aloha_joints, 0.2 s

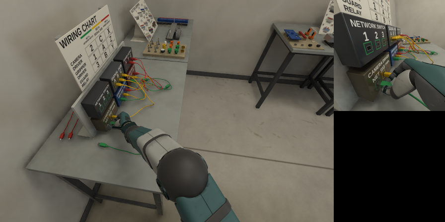R joints -87 56 78 -15 60, 65 786 52, -49 58 -65, 73 68 6, 3, tips 15 34 124, 16 59 125, 7 46 62. Torso joints 598. Base. Head 53 49. Camera -13 235 698, 40 52 -75, 79 -61 0
[-1.518, 0.977, 1.365, -0.266, 1.040, 0.03, 0.015, 0.034, 0.124, 0.016, 0.059, 0.125, 0.007, 0.046, 0.062, 0.598, 0.000, 0.000, 0.000, 0.918, 0.849]

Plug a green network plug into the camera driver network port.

[-1.518, 0.982, 1.356, -0.261, 1.040, 0.00, 0.019, 0.051, 0.118, 0.019, 0.042, 0.118, 0.007, 0.045, 0.062, 0.598, 0.000, 0.000, 0.000, 0.918, 0.849]
